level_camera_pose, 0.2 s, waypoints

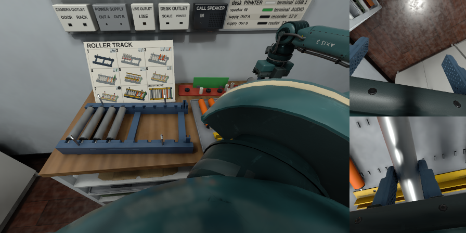R 361 313 465, 1 100 1, 100 -1 7, 31. L -528 197 -78, 0 100 0, -65 0 -76, 110. Base. Head -50 45. Camera 454, 0 71 70, 100 0 0
R590578366501600501600499507031 L368549231500600500435500424110 B500500500 E500500

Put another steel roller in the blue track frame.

R574579364500600500600500507019 L368549230500600500435500424110
